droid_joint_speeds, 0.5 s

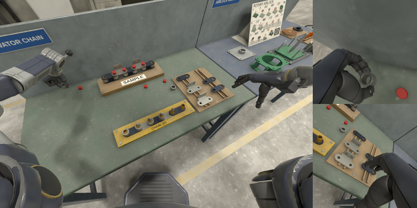R joints 84 68 -60 104 83 -87 -15, 432 -368 1042, 0 0 -100, 90 43 0, 96, tips 15 -12 123, 21 106 124, 4 106 125, -13 107 122, -28 104 102. L joints 47 88 -107 47 63 -67 84, 612 537 914, 1 0 -100, -30 -96 0, 26, tips 15 -25 124, 24 -66 125, 6 -65 125, -10 -40 59, -21 -40 54. Torso joints 583. Base. Head 0 54. Camera 107 0 1434, 58 0 -81, 0 -100 0

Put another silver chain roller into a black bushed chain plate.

[0.00, 0.00, 0.00, 0.00, 0.00, 0.00, 0.00, 0.00, 0.000, 0.000, 0.000, 0.000, 0.000, 0.000, 0.000, 0.000, 0.000, 0.000, 0.000, 0.000, 0.000, 0.000, 0.000, 0.11, 0.24, 0.05, 0.74, 0.01, -0.28, 0.30, 0.89, 0.000, 0.000, 0.000, 0.000, 0.000, 0.000, 0.000, 0.000, 0.000, -0.001, -0.003, -0.004, -0.001, -0.001, -0.004, -0.001, 0.000, 0.000, 0.000, 0.00, 0.00]
